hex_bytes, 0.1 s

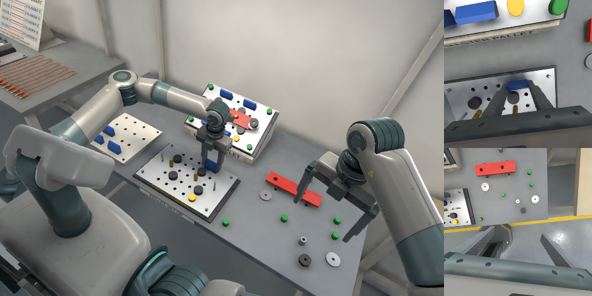R 297 555 343, 0 100 0, 70 0 -72, 128. L 34 811 711, -1 100 0, 85 0 -52, 57. Base. Camera 867, 7 71 71, 100 -9 0

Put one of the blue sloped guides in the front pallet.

8008008008008008000008007FF807800800800A24800800800
